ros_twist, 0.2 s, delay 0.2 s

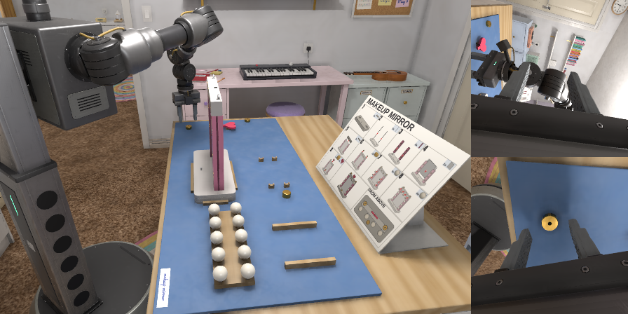R 524 -88 857, 0 -1 -100, 86 -51 0, 56. L 502 114 1106, 63 -77 -1, 1 0 100, 56. Base. Camera -419 -1029 1386, 71 51 -48, 59 -81 0

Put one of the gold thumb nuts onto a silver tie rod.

right_twist: {linear: {x: -0.005, y: 0.001, z: -0.011}, angular: {x: 0.00, y: 0.00, z: 0.00}}
right_gripper: {position: 0.056}
left_twist: {linear: {x: 0.000, y: 0.000, z: 0.000}, angular: {x: 0.00, y: 0.00, z: 0.00}}
left_gripper: {position: 0.056}
cmd_vel: {linear: {x: 0.000, y: 0.000}, angular: {z: 0.00}}
